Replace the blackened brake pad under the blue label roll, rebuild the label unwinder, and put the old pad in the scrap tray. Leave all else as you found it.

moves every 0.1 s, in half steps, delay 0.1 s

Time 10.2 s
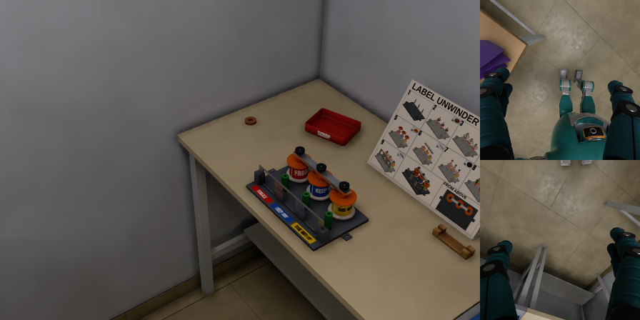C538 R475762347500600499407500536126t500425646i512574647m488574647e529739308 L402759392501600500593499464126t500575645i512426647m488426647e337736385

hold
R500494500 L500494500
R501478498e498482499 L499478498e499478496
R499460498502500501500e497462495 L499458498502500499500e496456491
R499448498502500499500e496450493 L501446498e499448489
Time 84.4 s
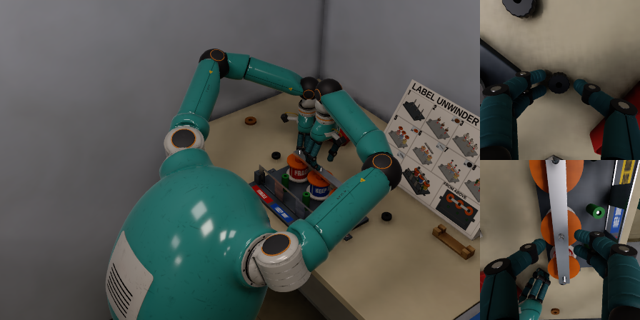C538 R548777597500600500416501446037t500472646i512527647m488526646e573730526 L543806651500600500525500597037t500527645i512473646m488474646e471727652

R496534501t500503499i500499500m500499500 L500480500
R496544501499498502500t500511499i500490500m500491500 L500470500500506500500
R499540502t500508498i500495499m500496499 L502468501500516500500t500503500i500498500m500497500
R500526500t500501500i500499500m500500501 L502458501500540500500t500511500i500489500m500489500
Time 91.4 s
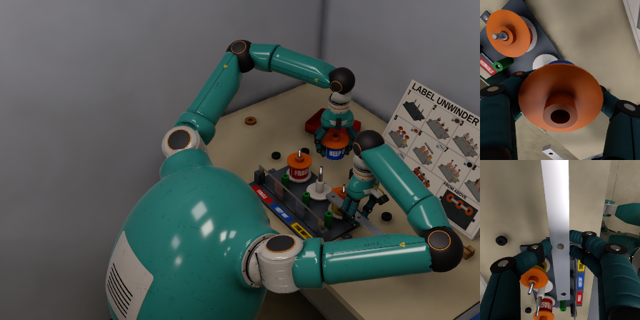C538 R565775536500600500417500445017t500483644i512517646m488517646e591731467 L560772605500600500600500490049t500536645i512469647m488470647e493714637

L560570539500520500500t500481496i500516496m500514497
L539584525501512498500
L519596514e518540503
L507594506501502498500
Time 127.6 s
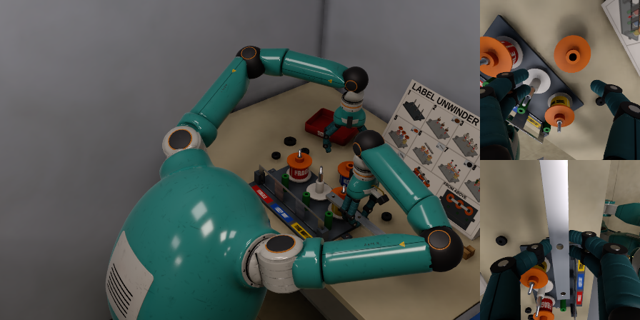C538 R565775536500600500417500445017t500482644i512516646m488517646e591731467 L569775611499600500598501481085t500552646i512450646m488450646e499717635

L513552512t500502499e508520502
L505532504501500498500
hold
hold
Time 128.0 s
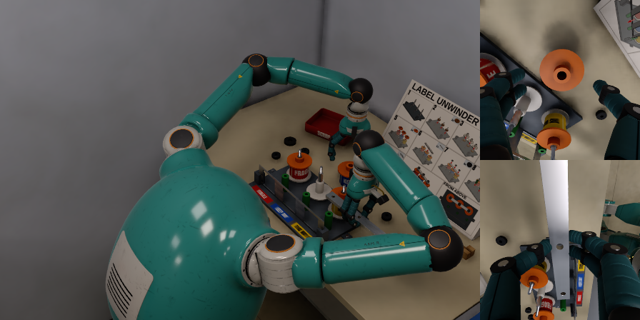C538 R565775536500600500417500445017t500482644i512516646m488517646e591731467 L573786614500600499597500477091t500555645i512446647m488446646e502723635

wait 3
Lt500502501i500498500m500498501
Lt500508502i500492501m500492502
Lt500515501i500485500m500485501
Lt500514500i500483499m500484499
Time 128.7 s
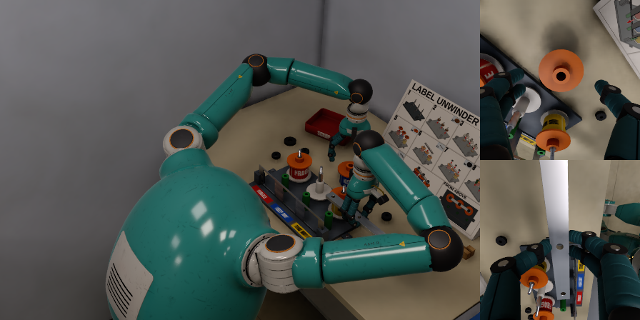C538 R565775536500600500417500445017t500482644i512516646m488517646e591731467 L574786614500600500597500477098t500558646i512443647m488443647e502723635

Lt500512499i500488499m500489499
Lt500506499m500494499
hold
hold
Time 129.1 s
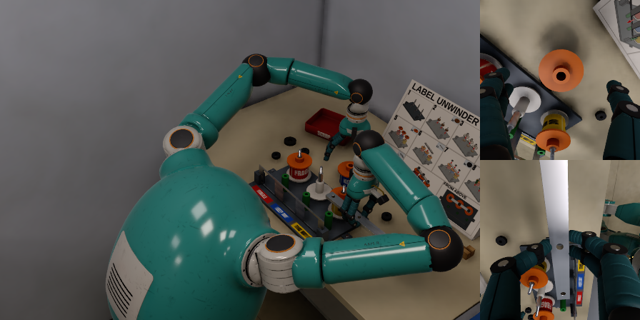C538 R565775536500600500417500445017t500482644i512516646m488517646e591731467 L573786614500600500597500477126t500574646i512426646m488426647e502723635

L500528500t500498500i500503500m500503500
L502558501t500489500i500511500m500511500
L502578501t500488500i500512500m500512500
Rt500533481i500472486m500472486 L502580501t500490500i500511500m500511500
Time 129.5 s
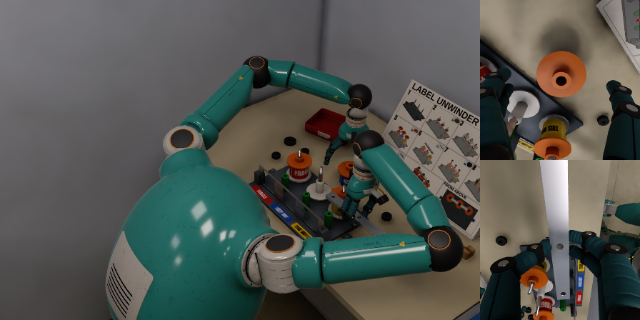C538 R565775536500600500417500445017t500482644i512516646m488517646e591731467 L574792614500600500597500477123t500571646i512430647m488430647e503726636

L500564500t500493500i500511500m500511500
L501542498t500494500i500511500m500511500
L501520498t500495500i500511500m500511500
L500506500500502500500t500494499i500511500m500511500
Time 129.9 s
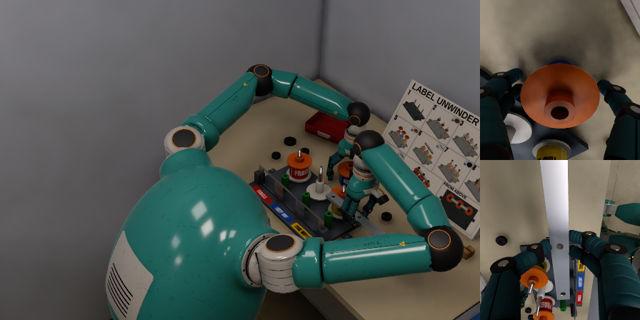C538 R565775536500600500417500445017t500482644i512516646m488517646e591731467 L574806614500600500597500477097t500559646i512445647m488445647e505732636

Lt500493499i500511500m500511500
L500498500500500500500t500492500i500511500m500511500
L500500500t500491500i500512500m500512500
Lt500491500i500511500m500511500
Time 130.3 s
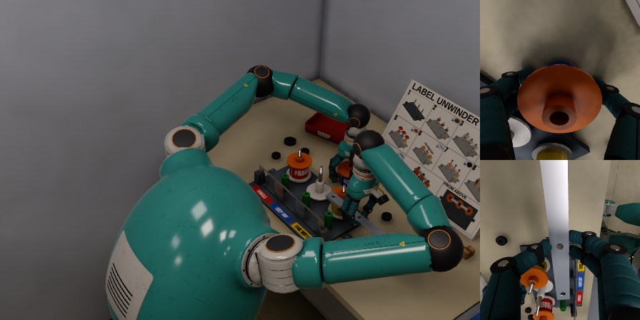C538 R565775536500600500417500445017t500482644i512516646m488517646e591731467 L574807614500600500597500476076t500551646i512458647m488458647e505733636

Lt500491500i500505500m500505500
Lt500491500i500504500m500504500
Lt500489500
Lt500492498i500509498m500509498
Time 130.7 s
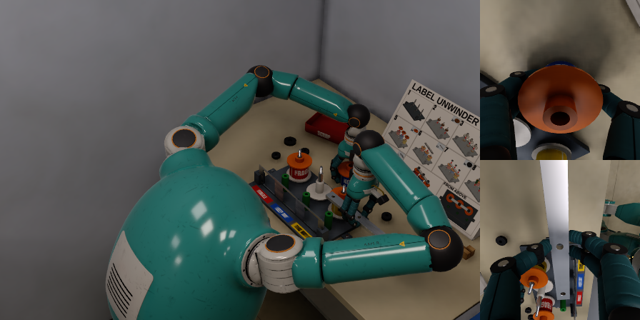C538 R565775536500600500417500445017t500482644i512516646m488517646e591731467 L574807614500600500597500476056t500540646i512467647m488467647e505733636

L500496500t500479494i500520494m500520494
L500480500t500468488i500529490m500529490
L500456500t500470490i500525492m500524492
L500428500t500469490i500526493m500525493
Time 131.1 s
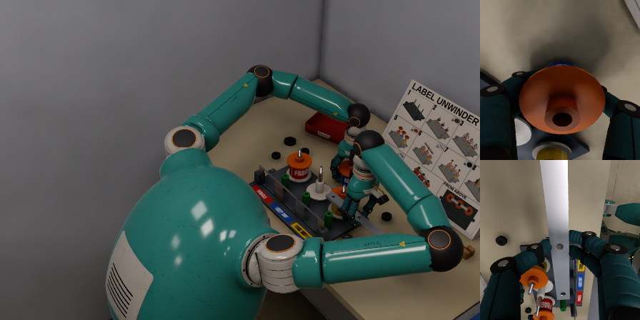C538 R565775536500600500417500445017t500482644i512516646m488517646e591731467 L574805614500600500597500476048t500536645i512470646m488471646e505732636

L496404499t500472492i500524494m500523494e489450493
L488396492t500474492i500523494m500522494e483446493
L476402483500498500500t500475493i500522494m500521494e478448496
L456426471501488502500t500477494i500520495m500519495
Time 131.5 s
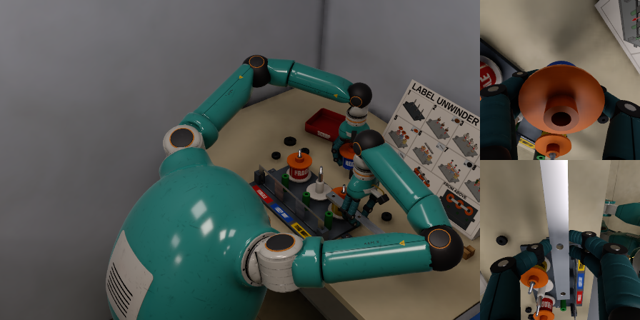C538 R565775536500600500417500444017t500482644i512516646m488517646e591730467 L573786613501600500597499476048t500536645i512470646m488471646e502722635

L440436461500480500500t500478495i500519495
L423468450500474500500t500479495m500518495
L417486446500472500500i500518496m500517496
L430496454499476502500t500480496
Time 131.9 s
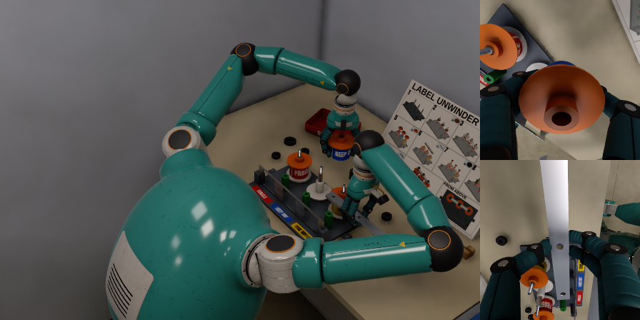C538 R565775536500600500417500445017t500482644i512516646m488517646e591731467 L560774605501600500599500489049t500536645i512470646m488471646e493714637

L449502467499484502500e476484506
L474504482
Lm500516496
Lt500480496i500516496
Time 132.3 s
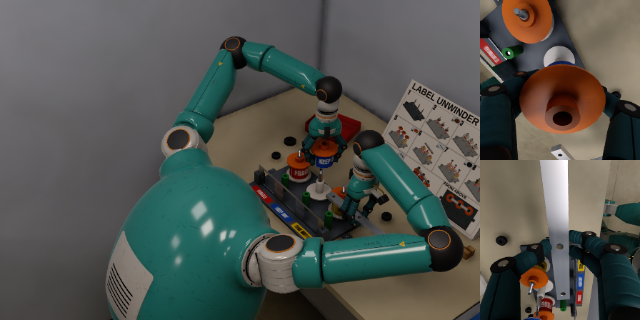C538 R565775536500600500417500445017t500482644i512516646m488517646e591731467 L549774598500600501600500501049t500537645i512471647m488471646e488711639

hold
L498500499
L497510497m500515497
L495522495
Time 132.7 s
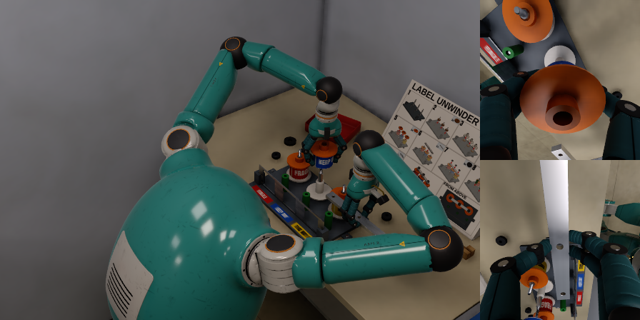C538 R565775536500600500417500445017t500482644i512516646m488517646e591731467 L549774598500600501600500501049t500537645i512471647m488471646e488711639

L497534497
L498544499t500481496i500515496
L500552500t500482496m500514496
L500554500
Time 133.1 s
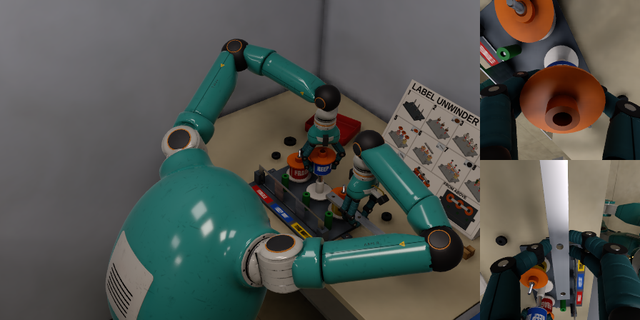C538 R565775536500600500417500445017t500482644i512516646m488517646e591731467 L548781597500600501600500501049t500537645i512471647m488471647e489714640

L500556500
L498560499e513516499
L498550499e513514497
L501534498
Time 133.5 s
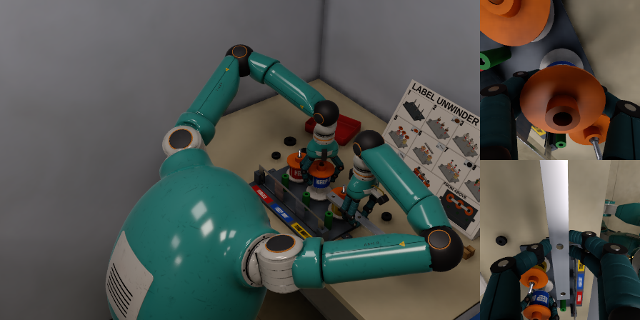C538 R565775536500600500417500444017t500482644i512516646m488517646e591731467 L548794597499600501600501501049t500537645i512471647m488471647e491718641

L500526500
L498524499t500487498i500511498m500510498
L500514500t500496499i500504499m500503499
Lt500501500i500499500m500499500
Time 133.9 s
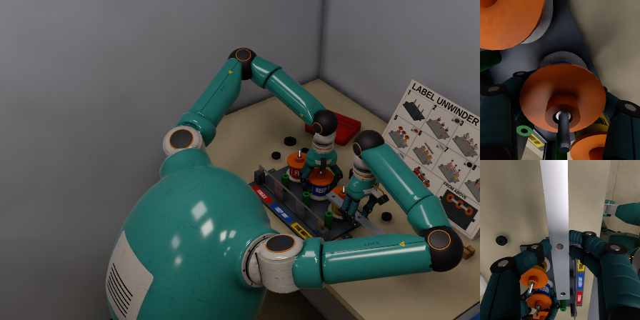C538 R565775536500600500417500445017t500482644i512516646m488517646e591731467 L548800597500600501600500502049t500537645i512471647m488471647e493721641

Lt500502500i500498500m500498500
Lt500503500i500497500m500497500
Lt500504500i500496500m500496500
Lt500511500i500485500m500482500
Lt500516500i500480500m500473499
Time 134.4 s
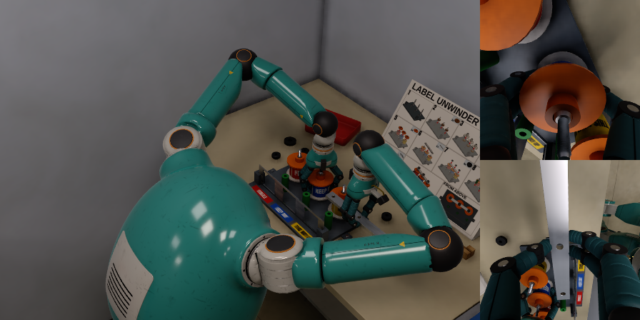C538 R565775536500600500417500445017t500482644i512516646m488517646e591731467 L548801597500600501600500502058t500542645i512466647m488467647e493721641

Lt500511500m500475499
Lt500505500m500490499
Lm500501500
L500494500500498500500
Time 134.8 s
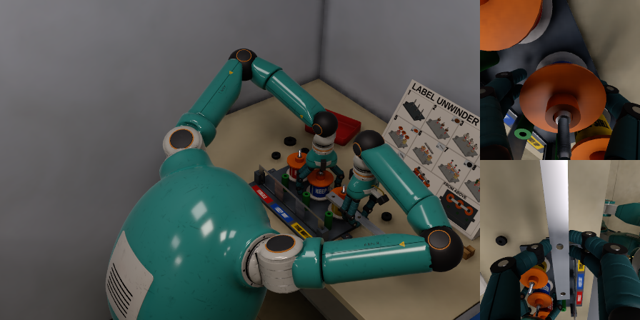C538 R565775536500600500417500445017t500482644i512516646m488517646e591731467 L548801597500600501600500502092t500555645i512448647m488443646e493721641

L500472500500484500500
L500444500500466500500
L501416502502452501500
L501400502502442501500
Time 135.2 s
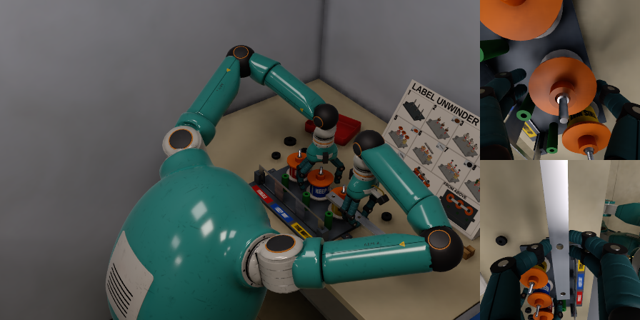C538 R565775536500600500417500445017t500482644i512516646m488517646e591731467 L548793597499600501598500519090t500554646i512448647m488447646e491719641

L501400502500440500500e480450484
R499500504 L501412504499446502500e480452484
R493496525 L499440518499452502500e481472493
R488494553 L496468536500456500500t500495500i500504500m500505500
